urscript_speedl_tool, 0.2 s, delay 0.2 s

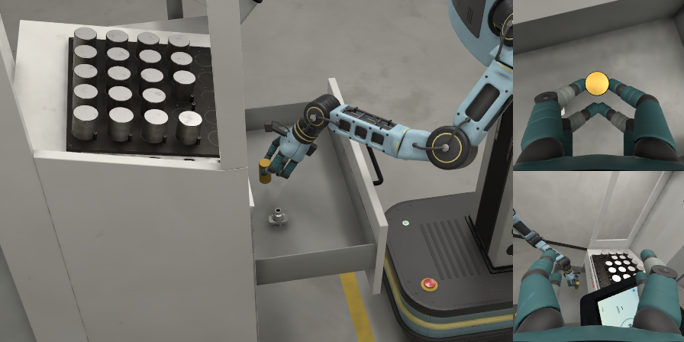R -3 868 1840, -10 7 -99, -94 -33 7, 112, tips 19 -66 131, 19 66 131, -19 66 131, -19 -66 131. L -3 1385 1438, -53 85 6, 12 0 99, 23, tips 19 18 131, 19 -21 131, -19 -5 126, -19 5 126. Camera 1484, -2 70 72, 100 3 0

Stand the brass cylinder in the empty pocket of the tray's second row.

speedl(in_tool([0.000, 0.000, 0.000, 0.00, 0.00, 0.00]), a=5) # right
rq_move(0) # right
set_thumb([0.000, 0.000, 0.000]) # right
set_index([0.000, 0.000, 0.000]) # right
set_middle([0.000, 0.000, 0.000]) # right
set_ring([0.000, 0.000, 0.000]) # right
speedl(in_tool([0.116, -0.007, -0.202, 0.05, 0.07, -0.02]), a=5) # left
rq_move(236) # left
set_thumb([0.000, 0.000, 0.000]) # left
set_index([0.000, 0.000, 0.000]) # left
set_middle([0.000, 0.000, 0.000]) # left
set_ring([0.000, 0.000, 0.000]) # left
